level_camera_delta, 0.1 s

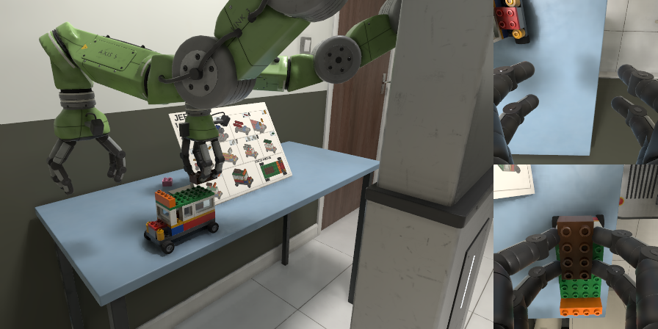R -110 267 746, 2 100 2, 70 0 -72, 25, tips 18 -20 146, 18 21 146, -18 21 146, -18 -20 146. L -321 232 609, 0 100 1, -73 1 -69, 78, tips 18 47 146, 18 -47 147, -18 -47 146, -18 46 146. Base. Camera 413, 0 31 95, 100 0 0

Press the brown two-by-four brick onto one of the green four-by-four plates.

R490503488499499500485t500522491i500468485m500469486r500531486 L485498488500500500507t500502500i500497500m500497500r500503500 B500500500
